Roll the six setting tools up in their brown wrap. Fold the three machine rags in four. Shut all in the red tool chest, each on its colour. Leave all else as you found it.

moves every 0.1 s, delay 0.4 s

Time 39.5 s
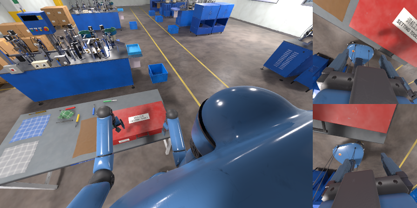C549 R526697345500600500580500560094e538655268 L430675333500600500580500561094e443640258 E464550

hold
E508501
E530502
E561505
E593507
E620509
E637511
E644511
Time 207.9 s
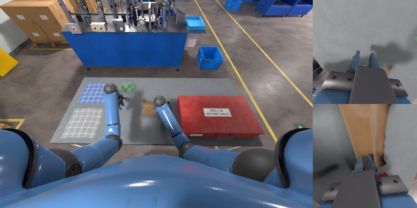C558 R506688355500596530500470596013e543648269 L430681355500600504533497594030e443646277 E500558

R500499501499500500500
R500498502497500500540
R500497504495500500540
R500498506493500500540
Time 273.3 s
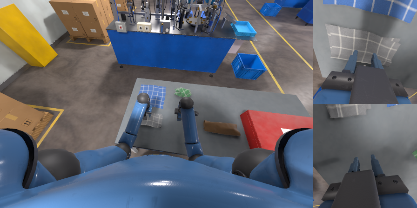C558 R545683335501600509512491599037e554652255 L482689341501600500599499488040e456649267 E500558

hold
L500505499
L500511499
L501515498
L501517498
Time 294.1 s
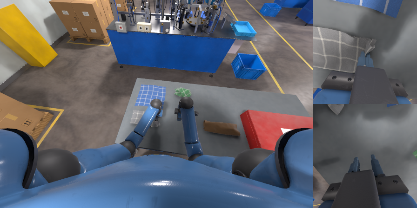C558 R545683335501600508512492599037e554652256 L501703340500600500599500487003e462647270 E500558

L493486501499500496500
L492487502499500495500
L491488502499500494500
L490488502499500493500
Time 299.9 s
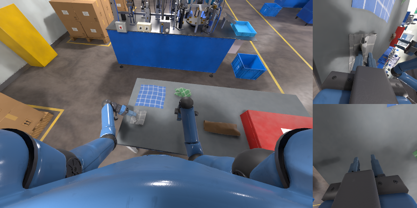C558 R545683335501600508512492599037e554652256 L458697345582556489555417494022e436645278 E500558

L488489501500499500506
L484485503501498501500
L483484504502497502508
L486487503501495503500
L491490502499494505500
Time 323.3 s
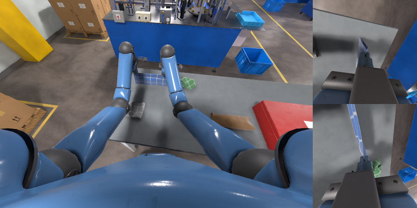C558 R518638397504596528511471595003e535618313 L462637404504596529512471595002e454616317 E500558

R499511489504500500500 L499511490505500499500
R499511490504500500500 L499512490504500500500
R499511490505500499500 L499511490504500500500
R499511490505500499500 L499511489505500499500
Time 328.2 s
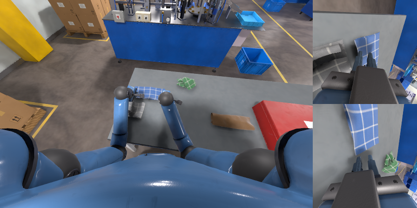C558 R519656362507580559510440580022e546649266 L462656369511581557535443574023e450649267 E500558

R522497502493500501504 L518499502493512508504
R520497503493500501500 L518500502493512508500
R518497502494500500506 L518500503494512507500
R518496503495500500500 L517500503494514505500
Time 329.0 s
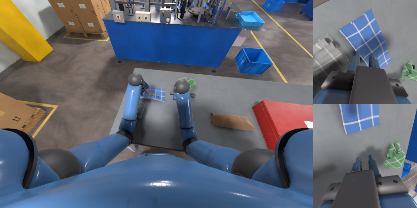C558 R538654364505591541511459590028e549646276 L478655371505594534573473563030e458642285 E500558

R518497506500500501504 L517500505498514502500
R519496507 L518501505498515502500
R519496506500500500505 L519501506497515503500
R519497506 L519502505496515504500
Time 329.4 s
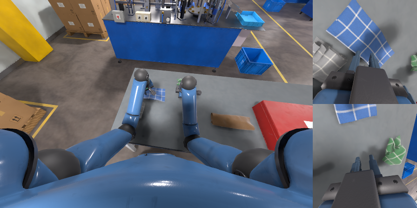C558 R546652366504592538512462592028e551645280 L486655373507596526587481546030e462638291 E500558

R520497507 L519501505496515504500
R520497507 L519502505495514504500
R519497506499500500503 L519502505494514504503
R518497506 L517503505494514504500
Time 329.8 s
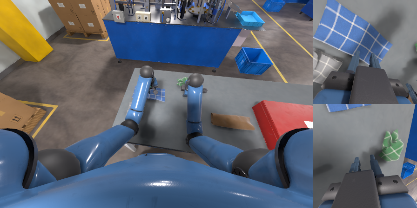C558 R554651369503593538512462592033e555644283 L494655376508598520596487526033e466634296 E500558

R516497506499500499500 L515503505494512503500
R512498505 L512502504494509503500
R509499503 L508501503495506503500
R504499502 L504500501498504501500
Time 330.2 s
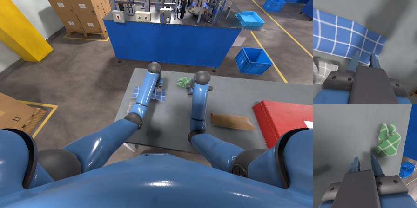C558 R563650372503593537512463592036e558643286 L502657378505599510600494504033e472627303 E500558

L501500500500501500500
hold
hold
L504501499500500500503
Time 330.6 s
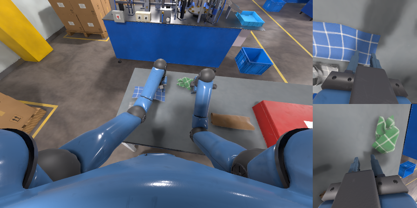C558 R569649374504593536511464593036e560641289 L508658380501600500599499489036e476619308 E500558

L508504498500500500495
L511506497500500499500
L511508497500500499492
L510510497499500499500
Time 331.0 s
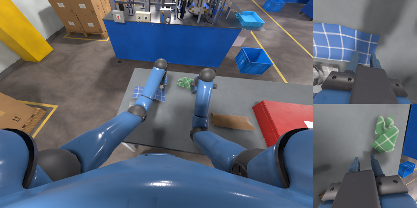C558 R569649374504593536511464592036e560641289 L508658380501600500599499488036e477619309 E500558

L509511498
L507511499500500499500
L505511499
L503509500500500499500
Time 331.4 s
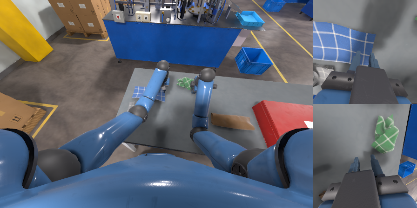C558 R569649374504593536512464592036e560641289 L512661379502600500599498488028e478619308 E500558

L502506500
hold
hold
hold
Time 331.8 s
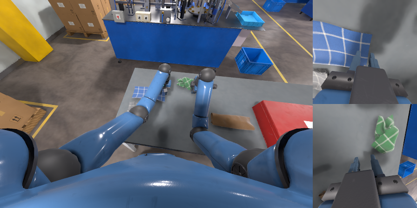C558 R569649374504593536512464592036e560641289 L515666379503600499599497488028e479619308 E500558

L500501500
L500502500
L500502500
L500503499
L500503499
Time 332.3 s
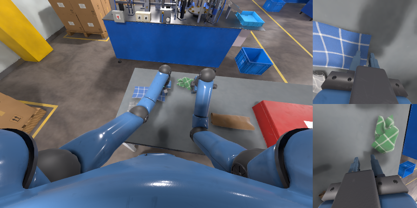C558 R569649374504593536512464592036e560641289 L516668379503600499599496488028e479619307 E500558

L500503500
hold
L500503500
L499504500
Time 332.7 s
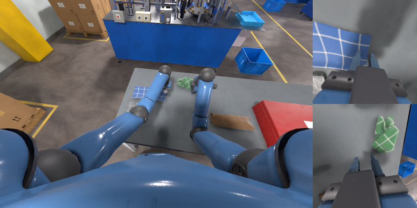C558 R569649374504593536512464592036e560641289 L516669379503600499599497488028e479619307 E500558

L498503500
L497503500
L496503500
L495504500
L496503500
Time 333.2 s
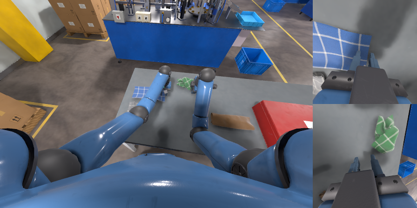C558 R569649374504593536512464592036e560641289 L516669379503600500599497488028e479619308 E500558

L496503500
L496504501
L496504500
L497503500500500502500
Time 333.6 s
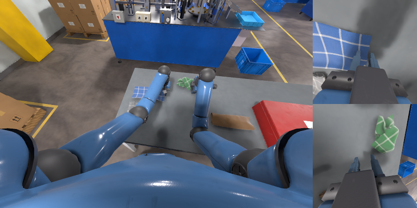C558 R569649374504593536512464592036e560641289 L515669379503600500599497488028e478620308 E500558

L497503500500500503500
L498503500500500503500
L498503500500500502500
hold
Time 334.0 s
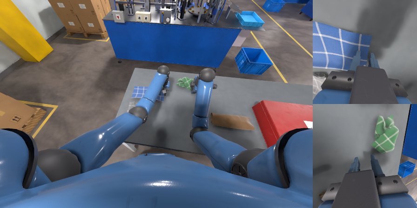C558 R569649374504593536512464592036e560641289 L514669379503600500599497488028e478620308 E500558

R500500500
hold
L499504500500500501496
L498503500
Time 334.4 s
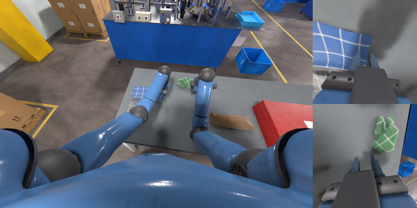C558 R569649374504593536512464592036e560641289 L513669379499600500599501488028e479619308 E500558

L497503500500500500492
L496503500
L497503500499500500492
L497503500
L497503500500500500495
L497504500
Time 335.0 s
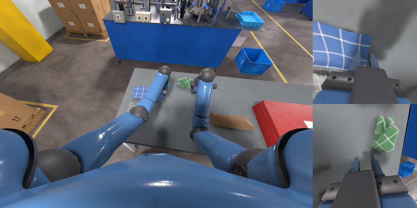C558 R569649374504593536512464592036e560641289 L513669380499600501599501488024e479619307 E500558

L497504500499500500496
L496503500
L496504500500500500497
L496504500
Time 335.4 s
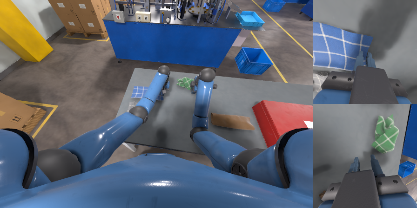C558 R569649374504593536512464592036e560641289 L512669380499600500599501488013e478620307 E500558

L496504499499500501497
L496503499
hold
L498503500500500500500
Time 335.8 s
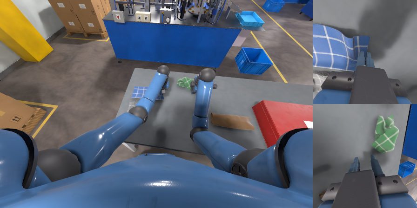C558 R569649374504593536512464592036e560641289 L511669380499600501599501488006e478620307 E500558

L498503500500500500497
hold
hold
hold
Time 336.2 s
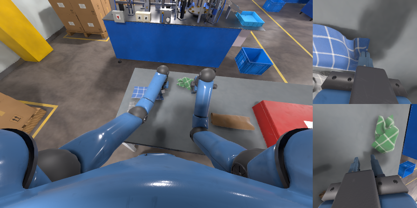C558 R569649374504593536512464592036e560641289 L510669380499600500599501488002e478620307 E500558

L499498500500500499500
L497495500
L496492500501500498500
L496488500501500497500
L495487500500500497500
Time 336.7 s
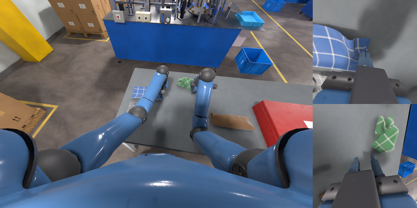C558 R569649374504593536512464592036e560641289 L510669380499600500599501488002e477620307 E500558

L495487500499500497500
L495489500499500497500
L496490501500500496500
L496493501500500497500
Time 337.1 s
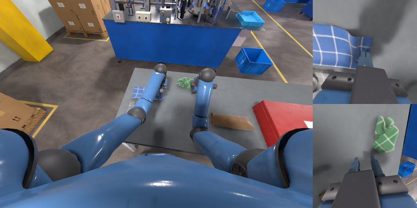C558 R569649374504593536512464592036e560641289 L508665380503600501599497488002e476622307 E500558

L497495501
L498497500499500499500
hold
hold
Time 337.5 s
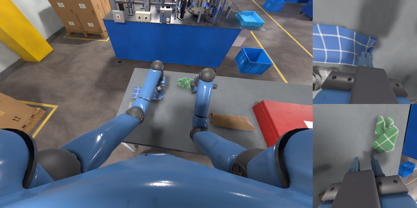C558 R569649374504593536512464592036e560641289 L506660380508600501599492488002e473622307 E500558

hold
L502502500501500501500
L503505501501500503500
L504507501500500504500
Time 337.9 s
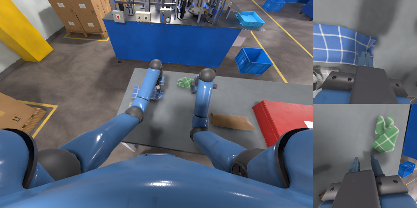C558 R569649374504593536512464592036e560641289 L506659380509600500599491488002e473622308 E500558

L504508500500500504500
L503509500500500504500
L501510500500500503500
L499509501501500502500
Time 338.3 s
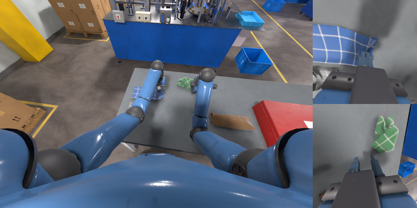C558 R569649374504593536512464592036e560641289 L507661380506600500599494488002e474621308 E500558

L499508500
L500506500500500501500
L500504500
L500502500
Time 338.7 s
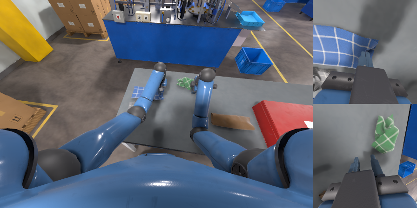C558 R569649374504593536512464592036e560641289 L507665381501600500599499488002e476620308 E500558

hold
hold
hold
L500500500500500500515
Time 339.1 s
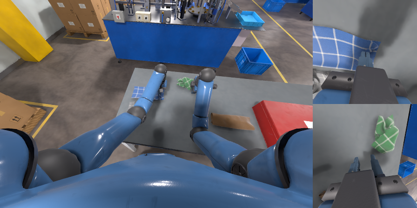C558 R569649374504593536512464592036e560641289 L507667381500600500599500488002e476620308 E500558

L501500500500500501516
L502500500
L502500500500500500521
L502499500
L501499500500500500509
L501500500
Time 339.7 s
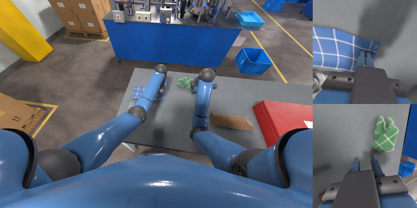C558 R569649374504593536512464592036e560641289 L508668381499600500599501488014e476620308 E500558

L501500501500500500509
L502499501
hold
hold
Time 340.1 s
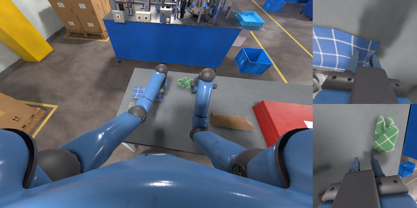C558 R569649374504593536512464592036e560641289 L508668381499600500599501488037e477620308 E500558

hold
L498500500
L497500500
hold
hold
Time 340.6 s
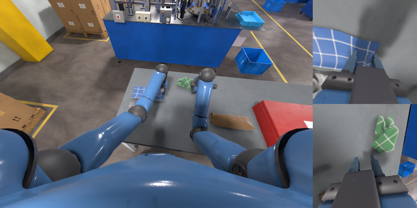C558 R569649374504593536512464592036e560641289 L509667381499600500599501488046e477619308 E500558

hold
L500501500
L500502500
L500503499
L500504499
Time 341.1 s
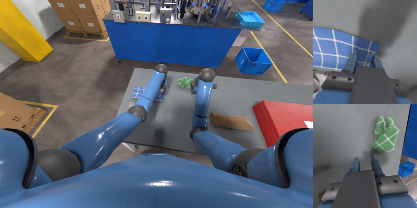C558 R569649374504593536512464592036e560641289 L508668381499600500599501488046e477619308 E500558

L500504500
L500504500
L499505500
hold
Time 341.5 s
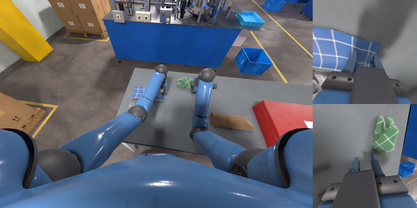C558 R569649374504593536512464592036e560641289 L508669381499600500599501488046e476620308 E500558

L499505500499500500495
L498505500
L497504500500500500493
L496505500
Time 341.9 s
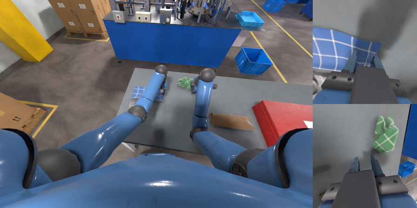C558 R569649374504593536512464592036e560641289 L508669382499600501599501488046e476620309 E500558

L496505500500500500493
L496505500499500500493
L496504500499500500493
L496505500500500500494
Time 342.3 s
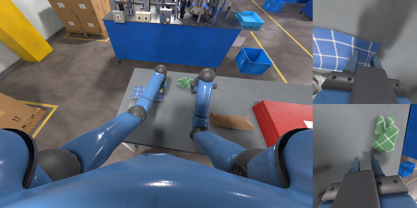C558 R569649374504593536512464592036e560641289 L508669382500600501599500488039e476620308 E500558

L496505499500500500493
L495505499
L496505499499500500494
L496505500
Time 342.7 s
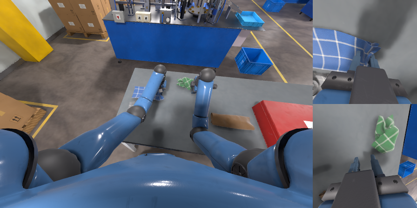C558 R569649374504593536512464592036e560641289 L506669382500600500599500488026e476620308 E500558

L496505500499499500495
L495505499
L495505499500500501496
L496505499
